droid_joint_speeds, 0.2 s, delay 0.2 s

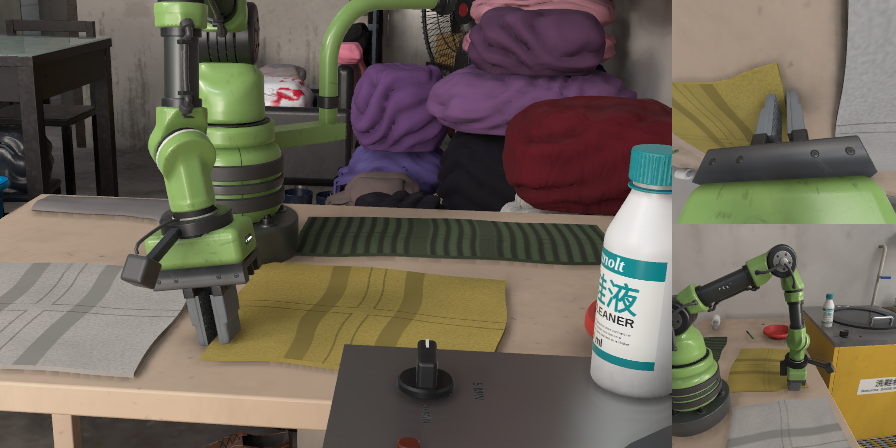R joints 41 59 113 54 13 -50, 237 -168 765, 13 11 -99, -77 -62 -17, 11. Camera 931 -595 1110, -74 61 -28, 64 77 1

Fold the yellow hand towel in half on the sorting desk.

[-0.01, 0.00, 0.00, -0.02, 0.00, 0.03, 0.95]
